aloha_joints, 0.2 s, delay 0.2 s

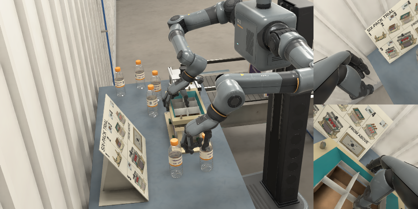R joints 66 41 -74 113 -143 89 -87, 460 -1 948, -2 -2 -100, 99 -14 -1, 76, tips 17 2 125, 28 94 125, 6 94 125, -14 43 57. L joints -2 87 8 96 92 -59 -6, 542 539 1101, 0 -1 -100, -98 18 0, 26, tips 17 -26 124, 25 -68 125, 6 -68 124, -13 -40 66. Torso joints 735. Base. Camera 864 1546 1877, -17 -85 -50, -97 24 -8
[-0.033, 1.513, 0.134, 1.670, 1.598, -1.035, -0.109, 0.27, 0.017, -0.026, 0.124, 0.025, -0.068, 0.125, 0.006, -0.068, 0.124, -0.013, -0.040, 0.066, 1.145, 0.712, -1.300, 1.970, -2.501, 1.551, -1.511, 0.79, 0.017, 0.002, 0.125, 0.028, 0.094, 0.125, 0.006, 0.094, 0.125, -0.014, 0.043, 0.057, 0.735, 0.000, 0.000, 0.000]

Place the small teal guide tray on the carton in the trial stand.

[-0.030, 1.512, 0.131, 1.668, 1.598, -1.035, -0.111, 0.27, 0.017, -0.026, 0.124, 0.025, -0.068, 0.125, 0.006, -0.068, 0.124, -0.013, -0.040, 0.066, 1.137, 0.700, -1.314, 1.951, -2.510, 1.540, -1.510, 0.64, 0.018, 0.029, 0.125, 0.029, 0.084, 0.127, 0.005, 0.078, 0.124, -0.013, 0.043, 0.057, 0.735, 0.000, 0.000, 0.000]
